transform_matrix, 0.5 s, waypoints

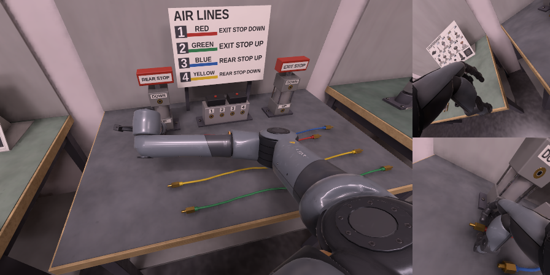R 673 -101 -1, 10 12 -99, 85 -53 2, 16, tips 17 24 107, 26 69 109, 6 44 75, -13 40 67. L 439 373 164, 0 0 -100, -100 -1 0, 38, tips 17 -9 123, 27 -84 125, 6 -44 75, -13 -40 67. Base. Head -28 42. Camera 124 -39 493, 66 -35 -67, -47 -88 0
right matrix: 0.522 0.848 0.097 0.673 0.839 -0.530 0.122 -0.101 0.155 0.018 -0.988 -0.001; gripper: 0.016; thumb: 0.017 0.024 0.107; index: 0.026 0.069 0.109; middle: 0.006 0.044 0.075; ring: -0.013 0.040 0.067
left matrix: 0.005 -1.000 0.000 0.439 -1.000 -0.005 0.002 0.373 -0.002 0.000 -1.000 0.164; gripper: 0.038; thumb: 0.017 -0.009 0.123; index: 0.027 -0.084 0.125; middle: 0.006 -0.044 0.075; ring: -0.013 -0.040 0.067
base: 0.000 0.000 0.000
head: -0.489 0.732

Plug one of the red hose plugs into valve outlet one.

right matrix: 0.521 0.848 0.097 0.672 0.839 -0.530 0.122 -0.100 0.155 0.018 -0.988 -0.004; gripper: 0.009; thumb: 0.017 0.029 0.108; index: 0.026 0.063 0.109; middle: 0.006 0.044 0.074; ring: -0.013 0.040 0.066
left ring: -0.013 -0.040 0.066
head: -0.487 0.733
